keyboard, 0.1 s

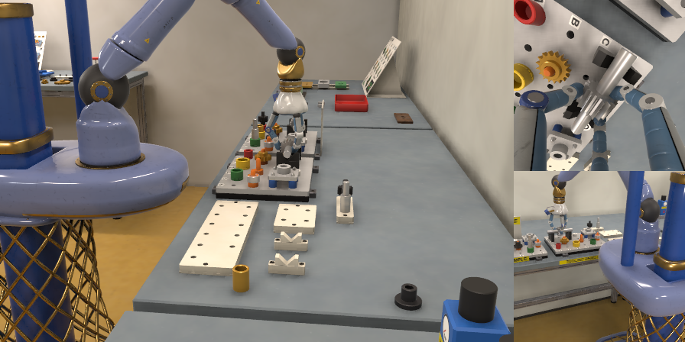R 88 380 1444, 0 100 -1, 99 0 -14, 34, tips 0 -30 146, 18 12 147, -19 12 146. Base. Camera 446, 0 30 95, 100 1 0

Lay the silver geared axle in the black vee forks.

> a1 f1 x15
